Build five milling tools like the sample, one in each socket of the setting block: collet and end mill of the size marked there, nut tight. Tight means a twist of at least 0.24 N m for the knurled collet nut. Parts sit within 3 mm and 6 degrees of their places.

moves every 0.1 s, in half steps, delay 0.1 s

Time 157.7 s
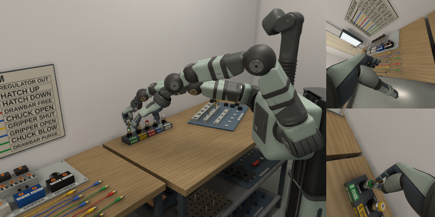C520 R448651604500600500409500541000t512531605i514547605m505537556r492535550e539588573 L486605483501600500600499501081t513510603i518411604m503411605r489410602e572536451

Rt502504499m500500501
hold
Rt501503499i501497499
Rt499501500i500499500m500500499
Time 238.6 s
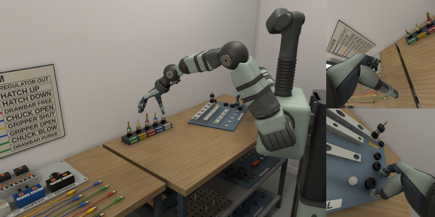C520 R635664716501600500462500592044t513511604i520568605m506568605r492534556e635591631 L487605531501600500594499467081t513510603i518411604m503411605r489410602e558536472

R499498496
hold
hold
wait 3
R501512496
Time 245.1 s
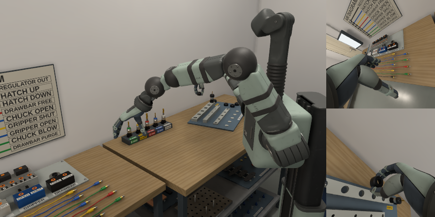C520 R554636693501600500436501576029t512518604i520559605m505559605r492535549e585577611 L470605472501600500600499497081t513510603i518411604m503411605r489410602e555536440

Rr500501498 B503504513
Rt501510498 B505504516
Rt500507499i499496499m500496499 B511508531
Rt500505499i499497499m500497499 B518513548
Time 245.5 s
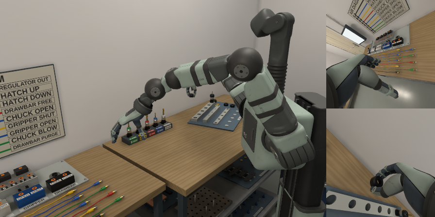C520 R538637687500600499430501572028t513519604i520559606m505559605r492536548e571577605 L470604461501600499600499504081t513510603i518411604m503411605r489410602e556536431

Rt500504499m500498499r500499501 B523518560
Rt500503499i500498499r500499502 B525520567
Rt500505499r500499503 B525520568
Rt501509498i500496499m500497499r500500501 B522518562
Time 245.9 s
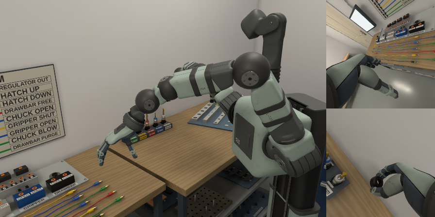C520 R496635664501600501420501559029t512518604i520559605m505559605r492535549e547576591 L465606429502600501598498520081t513510603i518411604m503411605r489410602e556536417

Rt501514497i499493499m500494498 B518515551
Rt501518496i499491499m500492498r500501498 B512510535
B507505518
Rt501514497i499492498m500493498r500501498
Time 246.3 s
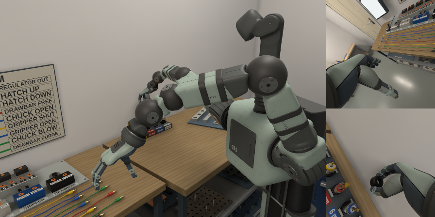C520 R468636641501600501412501548027t512520604i520559606m505559605r492536549e525577575 L468605405501600501594499533081t513510603i518411604m503411605r489410602e560536404

Rt501510498i498494498m500495498
Rt501507499i499495499m500496499r500500499
Rt501505499i499497499m501497499
Rt500505499m501498499r500499501
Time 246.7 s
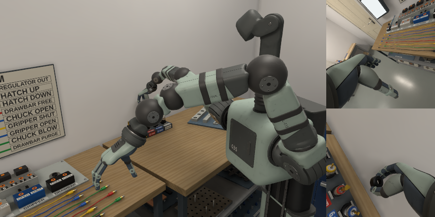C520 R468636642501600500412501548028t512519605i520559605m505559605r492536547e524577574 L468604406501600500594499533081t513510603i518411604m503411605r489410602e560536403

Rt500504499i499498499r500499502
Rt500505499r500499503
Rt501508498i499496499m500497499r500500501
Rt501513497i499494499m500494498
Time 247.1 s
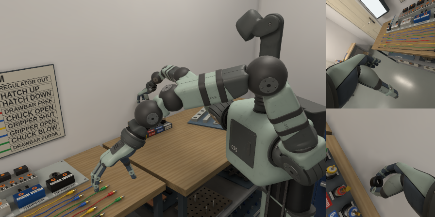C520 R467636641501600500412501548028t513518604i520559605m506559605r492535550e523577574 L468605405501600500594499533081t513510603i518411604m503411605r489410602e560536403

Rt501517496i499492499m499492498r500501498
R500496488500494500500t501517496i499491498
R489496471500478500500t501516496r500501498
R476498447500456500500t501513497i499493498m500494498
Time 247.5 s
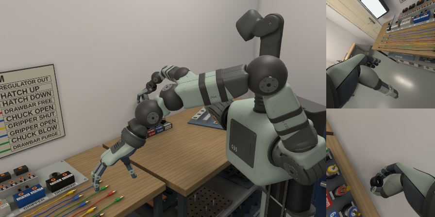C520 R467636640501600500411501545027t512520604i520559605m505559605r492536548e523577574 L468605405501600500594499533081t513510603i518411604m503411605r489410602e560536403

R461502418500430500500t501510498i499494499m501495498
R455502401500416500500t501509498i499495499e511552521
R454500399499412503500t501508498m500496498e507544515
R456496403499414503500t501508499i499495499m500496499e497522502
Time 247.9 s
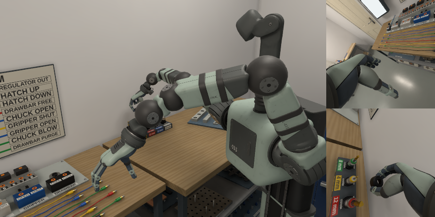C520 R458637624502600501400502497027t513519604i520559605m505559605r492536547e525583576 L468605405501600500594499533081t513510603i518411604m503411605r489410602e560536403

R459498403498420501500e484514493
R464502412498428501500t501511498i499494499m500495499
R477514437498450501500i499495499
R492520468499474503500t500509498m500496499
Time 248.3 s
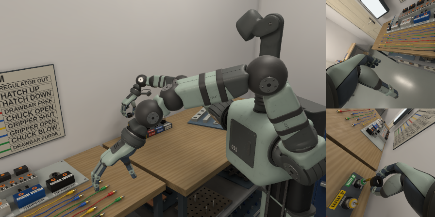C520 R449638606501600501416501446028t513519604i520559605m505559605r492536547e522587576 L468605405501600500594499533081t513510603i518411604m503411605r489410602e560536403

R500514488501490502500t500507499i499496499m500497499
R504504495t500506499i500497499
Rm500498499r500499501
Rt500506499r500499502
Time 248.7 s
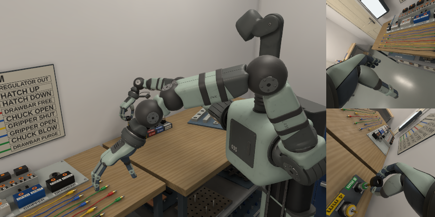C520 R448641605500600501420501440028t513518605i520559605m505559605r492536547e521589575 L468605405501600500594499533081t513510603i518411604m503411605r489410602e560536403

Rt500507499m500497499
Rt501509498i499495499m500496499
Rt501510498m500495499r500500499
Rr500501498
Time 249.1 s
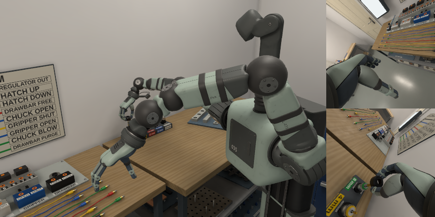C520 R448641604500600501420501440028t512519604i520559605m505559605r492535549e521589575 L468605405501600500594499533081t513510603i518411604m503411605r489410602e560536403

hold
Rt501509498
hold
Rt500508499m500496499
hold
R505502497
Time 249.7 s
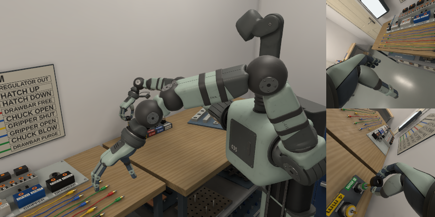C520 R448641604500600501420501440028t512519605i520559605m505559605r492536547e521589575 L468605405501600500594499533081t513510603i518411604m503411605r489410602e560536403

R506514499t501507499i499496500m500497499
R506524499t501506499i499497500r500499501
R505528497t501504499i499498500m500498499r500499502
R505528497m500499499r500499503
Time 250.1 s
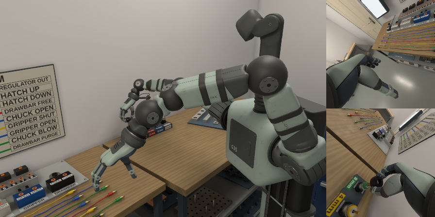C520 R448644605500600501420501440028t513518605i520559606m505559605r492536547e521590575 L468605405501600500594499533081t513510603i518411604m503411605r489410602e560536403

R505524497t500503499r500499503
R505524497t500504499
R503524498t500508498i500496499m500497499
R505524497t500512498i500494499m500495499r500500499
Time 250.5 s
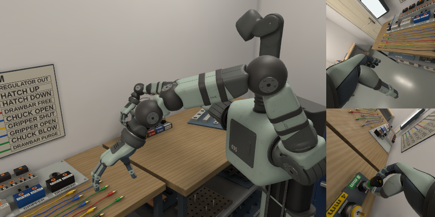C520 R448651605500600501420501440029t513518604i519559606m505559605r492535551e520593575 L468605405501600500594499533081t513510603i518411604m503411605r489410602e560536403

R505518497t501514497i499493498m500493498r500500498
R505512497t501514497
Rt501512498m500494499r500501498
R505500497t501510498i499495499m500496499
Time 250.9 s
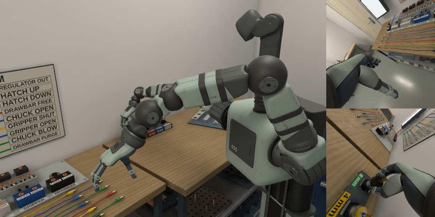C520 R448655605500600501420501440027t512519604i520559605m505558605r492535549e520594575 L468605405501600500594499533081t513510603i518411604m503411605r489410602e560536403

Rr500501498
Rt501509498i500496499m501497499
R502500496500506500500t500508498
R502500496500518500500t500508499i499497500
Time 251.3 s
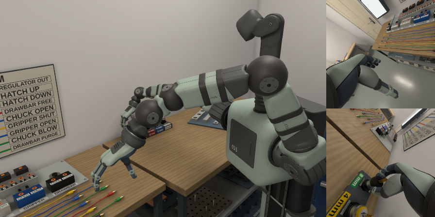C520 R448655605500600501420501440028t512518604i520558605m505558605r492536547e520594575 L468605405501600500594499533081t513510603i518411604m503411605r489410602e560536403

R504500495500532500500t501510498i499496499r500500501
R504498495500542500500t502514497i499495499m500496499
R505498497498550501500t503513498
R505496497498558501500r500500499
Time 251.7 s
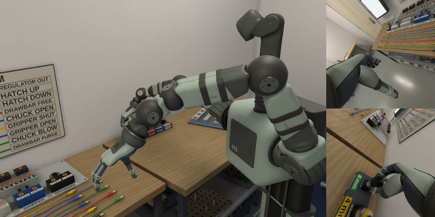C520 R448655605500600501408501461027t511518604i520558605m506558605r492536548e520586574 L468605405501600500594499533081t513510603i518411604m503411605r489410602e560536403

R503496498499582498500t504512498
R503496498501606497500t504511498i499496499
R503496498502616499500t504509498m499497499
R503496498502618499500t503508499i499497500e468452433
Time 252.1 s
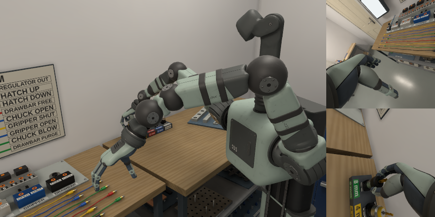C520 R448655605501600500402501522028t511518604i520559605m506558605r492536547e517568564 L468605405501600500594499533081t513510603i518411604m503411605r489410602e560536403

R503496498502618499500m500498500r500500501
R504496500502618499500i500495499m500497499
R502496499502618499500
R502496499502618499500t503506499i499496499m500497499r500500501
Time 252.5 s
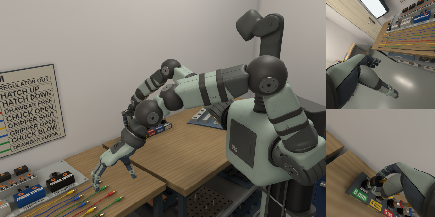C520 R448654605501600499451501587028t512519605i520559606m505559605r492536547e509562551 L468605405501600500594499533081t513510603i518411604m503411605r489410602e560536403

R502496499503614498500t502505499i499497499m500499500r500499502
R502496499502608499500t502504499i499498499r500499503
R502496499503596501500t502505499
R502496499501580502500t502506499i500497500m500498500
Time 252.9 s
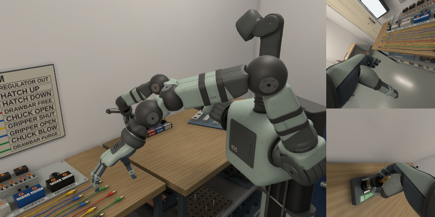C520 R448654605501600499527501596029t512518604i520559605m505559605r492535550e497577542 L468605405501600500594499533081t513510603i518411604m503411605r489410602e560536403

R502498496500554500500t501503500i500499500m500499500r500500499
R504498495500530500500t500499500i500500501m500500499
R505496497500512500500i500501500m500501500
R505496497t500499500m500501500
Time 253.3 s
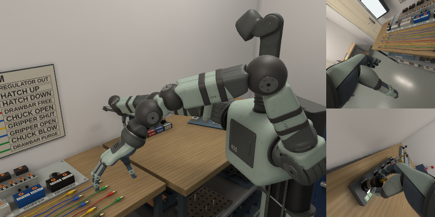C520 R448654605501600499557500582030t512517605i520560606m505560605r492535550e493597541 L468605405501600500594499533081t513510603i518411604m503411605r489410602e560536403

Rt501499500i500502499m500501500
Rt501498500i500503500m500503500
Rt501495500i500506500m500506500r500500501
Rt500496500r500499503
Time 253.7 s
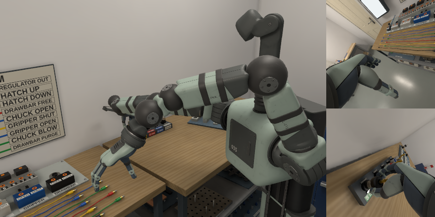C520 R448654605501600499557500582035t512515605i520562605m505562605r492535549e493598541 L468605405501600500594499533081t513510603i518411604m503411605r489410602e560536403

Rt500498500r500499504
R505498497501490502500r500499504
R506498499501464502500r500500503
R507496496500436500500
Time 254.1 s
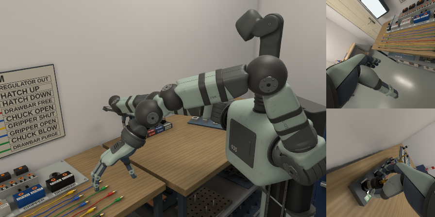C520 R448655605500600499548501588042t512512605i520566605m505567605r492534554e493592540 L468605405501600500594499533081t513510603i518411604m503411605r489410602e560536403

R506496494500416500500
R504496495500408500500e549394533
R503498498500398500500
R503498498499388503500
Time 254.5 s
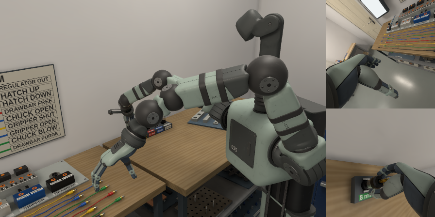C520 R448654604502600499495501600042t512512605i520566605m505567605r492534555e500573545 L468605405501600500594499533081t513510603i518411604m503411605r489410602e560536403

R503498498499384503500
R503498498499382503500
R502498499498384501500
R503498501498382501500
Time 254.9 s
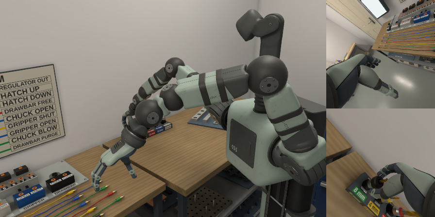C520 R448654604501600500422501563042t512512605i520566605m505567605r492534555e514562557 L468605405501600500594499533081t513510603i518411604m503411605r489410602e560536403

R503498501499380503500
R503500501499382503500t500501500i500499500m500499500
R504500502501400502500t500505500i500496500m500495500
R506498501500424500500i500495500
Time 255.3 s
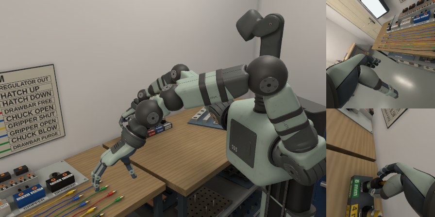C520 R448655604500600501401500485041t512512605i520566605m505566605r492534555e520572569 L468605405501600500594499533081t513510603i518411604m503411605r489410602e560536403

R506498499500438500500t500505500i500495500m500495500
R504496500500452500500t500502500i500499500m500499500
R506496501500464500500t501513497i499495499m500495498r500500499
R506496499500490500500t502526492i499489497m499489496r500500497
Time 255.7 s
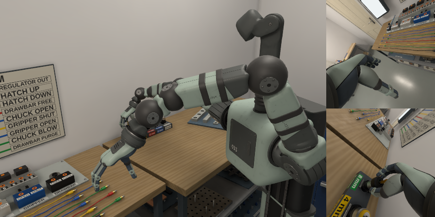C520 R448655605500600501416501446033t513516605i520561605m505561605r492534555e521590575 L468605405501600500594499533081t513510603i518411604m503411605r489410602e560536403

R504498495500518500500t503534486i498484495m499485494
R503496493500540500500t502527490i499487496m500488495r500500498e505438492
R504496495500552500500t503527490i498485496m500486495r500500498
R505496497500560500500t503524492i499486497m500487496r500500498
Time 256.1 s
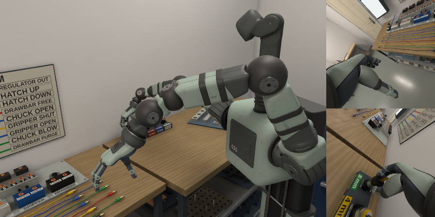C520 R448655604501600501407501464026t512521604i520559605m505559604r492534552e521582574 L468605405501600500594499533081t513510603i518411604m503411605r489410602e560536403

R503496498500582500500t503521494i499489498m500490497r500500498
R503496498500604500500t502515496i499492498m500493498r500500498e476412439
R503496498502614499500t502511498i499495499m500495499r500500498
R503496498502616499500t502508498i499496499m500496499r500501498
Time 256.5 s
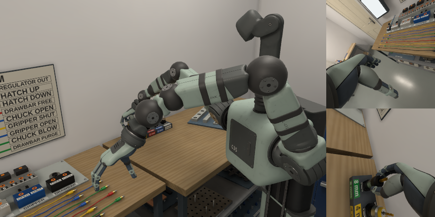C520 R448655605501600500402501521027t512520604i520559605m505559605r492534549e519569566 L468605405501600500594499533081t513510603i518411604m503411605r489410602e560536403

R503496498502616499500t502505499i499498499m500498499
R503496498502618499500t502504500i499498500m500498500
R501496497501616497500t502506499i499496499m500497499r500501500
R501496497501616497500t502511498i499494499m500494499
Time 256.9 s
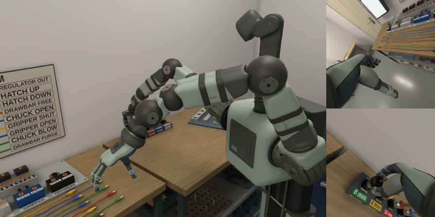C520 R448654605501600500449500586029t512519604i520560605m505559605r492535548e511562553 L468605405501600500594499533081t513510603i518411604m503411605r489410602e560536403

R501498497502612499500t503514497i499493499m500494498
R503498498502606499500t503513497i499494499
R503498498500594500500i499493499m500494498r500501499
R503498498500582500500t502510498i499495499m500496499
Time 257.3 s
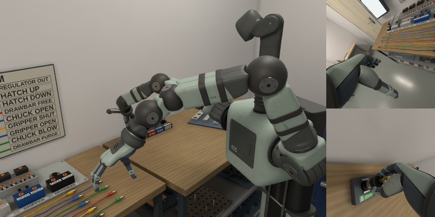C520 R448654605501600500524500597027t513519604i520559605m505558605r492536548e497576543 L468605405501600500594499533081t513510603i518411604m503411605r489410602e560536403

R504498495500560500500t501505499i500497499m500498499
R505500492500532500500t499500500i500500499m500501500r500499501
R506498494498514501500t500499500i500501500
hold
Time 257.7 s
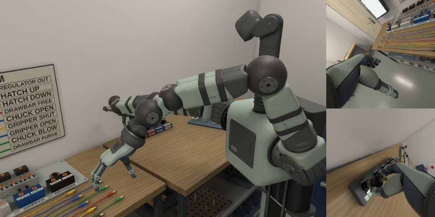C520 R448655604500600500557500582030t512518605i520560605m505559605r492536548e493597541 L468605405501600500594499533081t513510603i518411604m503411605r489410602e560536403

R505498497t501499500i500501500m500501500
Rt501499500i500502500m500501500
Rt501495500i500505500m500506500
Rt500495500m500506500r500499504
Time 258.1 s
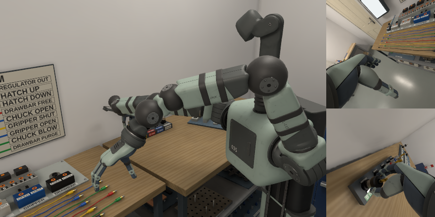C520 R448655604500600499557501582033t513516605i520562605m505561605r492535548e493598541 L468605405501600500594499533081t513510603i518411604m503411605r489410602e560536403

Rm500504500r500498505
R506498499500496500500t500499500r500499505
R504498500500472500500i500501500r500500504
R504498500500444500500
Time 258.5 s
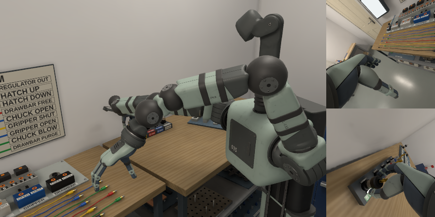C520 R448655605500600499555501583041t513512605i520566605m505566605r492534553e493598541 L468605405501600500594499533081t513510603i518411604m503411605r489410602e560536403

R504496495500422500500
R504494495500412500500e552382538
R502496496501402502500
R503498498499392503500
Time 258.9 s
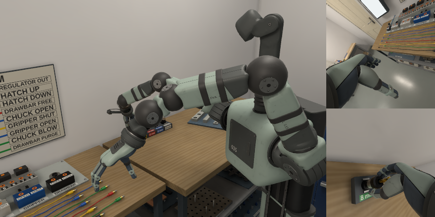C520 R448654605501600499501501600041t513512605i520566605m505566605r492534555e499576545 L468605405501600500594499533081t513510603i518411604m503411605r489410602e560536403

R503500498499386503500
R503498498499384503500
R503498498498384501500
R502496499498382501500
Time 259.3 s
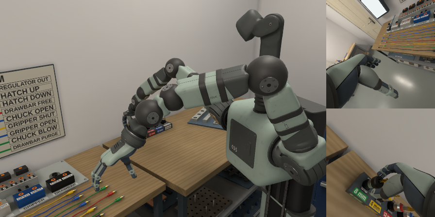C520 R448655604501600500428501569041t513512605i520566605m505566605r492534555e514563558 L468605405501600500594499533081t513510603i518411604m503411605r489410602e560536403

R503496501499382503500
R503498501499380503500
R503500501501392502500t500503500i500497500m500497500
R506500501501412502500t500505500i500495500m500495500
